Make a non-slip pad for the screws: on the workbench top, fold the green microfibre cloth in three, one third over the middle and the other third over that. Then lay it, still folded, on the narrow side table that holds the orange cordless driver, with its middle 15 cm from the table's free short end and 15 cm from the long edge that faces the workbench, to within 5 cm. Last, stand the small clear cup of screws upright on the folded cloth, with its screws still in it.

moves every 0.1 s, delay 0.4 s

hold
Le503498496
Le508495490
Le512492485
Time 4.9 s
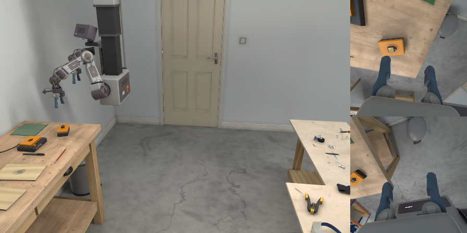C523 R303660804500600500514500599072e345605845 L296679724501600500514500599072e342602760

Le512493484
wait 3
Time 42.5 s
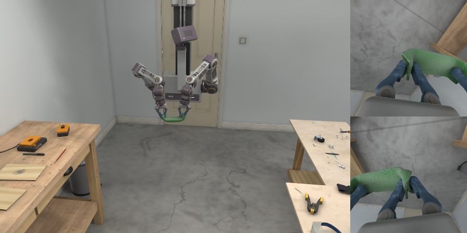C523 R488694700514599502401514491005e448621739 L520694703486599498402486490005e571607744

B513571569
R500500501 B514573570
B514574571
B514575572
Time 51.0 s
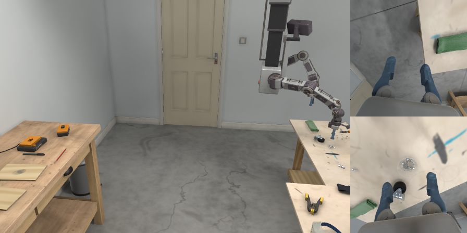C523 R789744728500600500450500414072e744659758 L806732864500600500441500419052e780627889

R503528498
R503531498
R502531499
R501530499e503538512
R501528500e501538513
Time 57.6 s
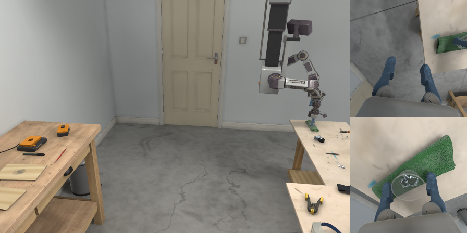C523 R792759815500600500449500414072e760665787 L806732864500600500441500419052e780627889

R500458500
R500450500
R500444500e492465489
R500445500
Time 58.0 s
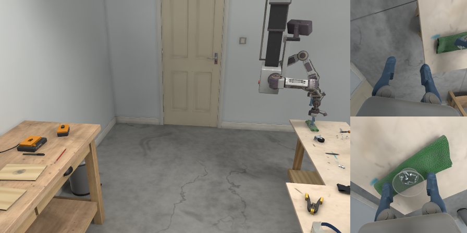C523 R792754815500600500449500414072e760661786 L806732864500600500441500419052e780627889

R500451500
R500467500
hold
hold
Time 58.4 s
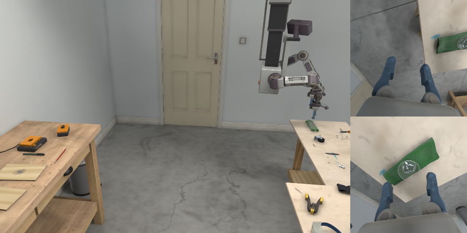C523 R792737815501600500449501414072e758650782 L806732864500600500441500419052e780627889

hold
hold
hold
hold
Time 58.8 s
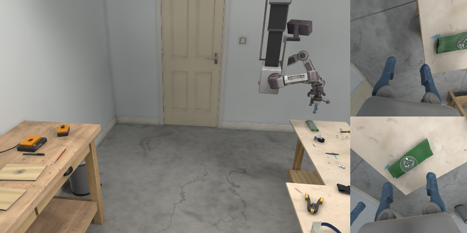C523 R792729815500600500449500414072e756645782 L806732864500600500441500419052e780627889

hold
hold
hold
hold
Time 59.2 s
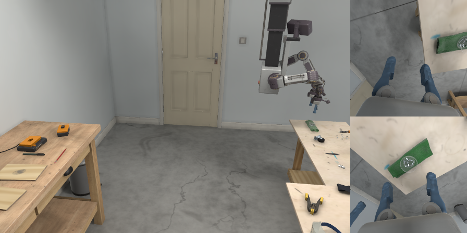C523 R792729815500600500449500414072e756645782 L806732864500600500441500419052e780627889

hold
hold
hold
hold
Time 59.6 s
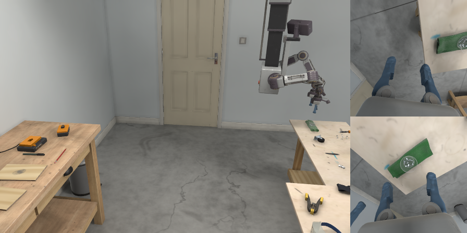C523 R792729815500600500449500414072e756645782 L806732864500600500441500419052e780627889

done
